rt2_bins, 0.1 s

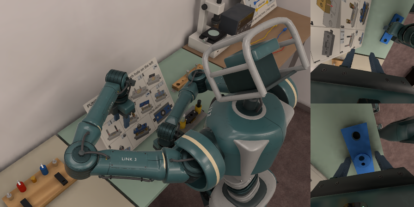R 246 123 14, -1 0 -100, -100 7 1, 72. L 397 219 232, 1 0 -100, -100 -8 -1, 44. Base. Camera -219 629 1066, 51 -49 -71, -68 -73 1

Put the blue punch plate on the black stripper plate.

0 128 128 128 128 128 128 180 128 128 128 128 128 128 153 128 128 128
